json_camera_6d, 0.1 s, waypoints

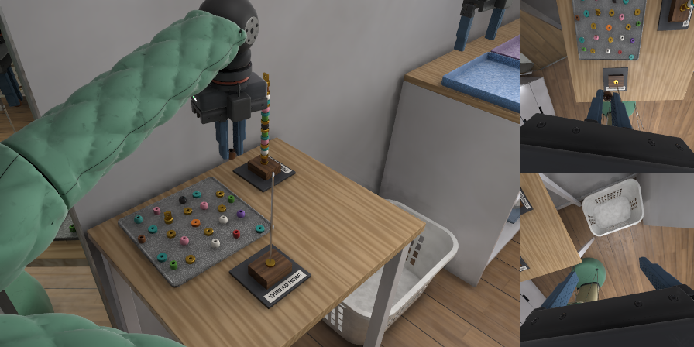R 478 -298 990, -1 80 60, 80 -35 49, 110. L -49 -42 752, -1 80 60, 89 -27 38, 15. Base. Camera 712, 1 -80 -60
{"right": {"position": [0.478, -0.298, 0.990], "rotation": [-0.599, -0.482, 0.639, 0.800, -0.351, 0.486], "gripper": 0.110}, "left": {"position": [-0.049, -0.042, 0.752], "rotation": [-0.462, -0.538, 0.705, 0.887, -0.268, 0.376], "gripper": 0.015}, "base": [0.000, 0.000, 0.000]}

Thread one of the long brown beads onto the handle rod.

{"right": {"position": [0.478, -0.298, 0.990], "rotation": [-0.599, -0.483, 0.639, 0.801, -0.351, 0.485], "gripper": 0.110}, "left": {"position": [0.009, -0.039, 0.733], "rotation": [-0.426, -0.540, 0.726, 0.905, -0.247, 0.347], "gripper": 0.013}, "base": [0.000, 0.000, 0.000]}
